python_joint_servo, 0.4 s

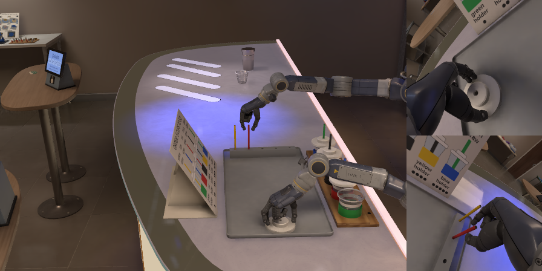R joints 29 86 -72 43 61 -60 19, 751 -288 142, 7 0 -100, 99 -8 7, 11, tips 15 28 124, 15 65 126, 6 44 74, -10 40 66, -21 39 59. L joints 34 65 -60 59 42 -64 18, 691 269 29, 0 -1 -100, -100 -3 0, 71, tips 15 -3 125, 24 -90 126, 7 -90 126, -10 -40 66, -22 -39 60. Torso joints 621. Base. Camera 905 1629 917, 2 -92 -39, -100 -1 -4
right.servo_j([0.507, 1.508, -1.251, 0.747, 1.072, -1.046, 0.333])
right.gripper.move(0.011)
right.move_thumb(0.015, 0.028, 0.124)
right.move_index(0.015, 0.065, 0.126)
right.move_middle(0.006, 0.044, 0.074)
right.move_ring(-0.010, 0.040, 0.066)
right.move_little(-0.021, 0.039, 0.059)
left.servo_j([0.592, 1.137, -1.054, 1.027, 0.737, -1.114, 0.322])
left.gripper.move(0.071)
left.move_thumb(0.015, -0.003, 0.125)
left.move_index(0.024, -0.090, 0.126)
left.move_middle(0.007, -0.090, 0.126)
left.move_ring(-0.010, -0.040, 0.066)
left.move_little(-0.022, -0.039, 0.060)
torso.move(0.621)
base.move(0.000, 0.000, 0.000)

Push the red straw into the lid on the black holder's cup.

right.servo_j([0.504, 1.507, -1.250, 0.740, 1.073, -1.044, 0.328])
right.gripper.move(0.000)
right.move_thumb(0.015, 0.036, 0.124)
right.move_index(0.016, 0.052, 0.126)
right.move_middle(0.006, 0.044, 0.075)
right.move_ring(-0.010, 0.041, 0.065)
left.servo_j([0.590, 1.136, -1.054, 1.024, 0.736, -1.112, 0.322])
left.gripper.move(0.043)
left.move_thumb(0.015, -0.012, 0.125)
left.move_index(0.024, -0.071, 0.126)
left.move_middle(0.007, -0.070, 0.126)
left.move_ring(-0.010, -0.040, 0.065)
left.move_little(-0.021, -0.039, 0.060)
